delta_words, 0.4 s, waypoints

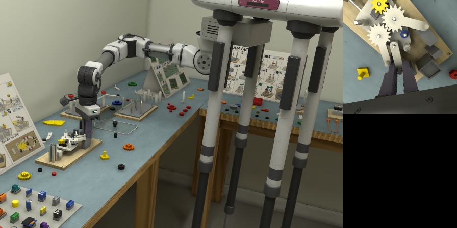R -262 597 1378, 0 100 0, -62 0 79, 12. Base. Camera 661, 3 34 94, 100 -9 0

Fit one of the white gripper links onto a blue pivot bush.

R down 1 ccw 1 open 15 B500500500
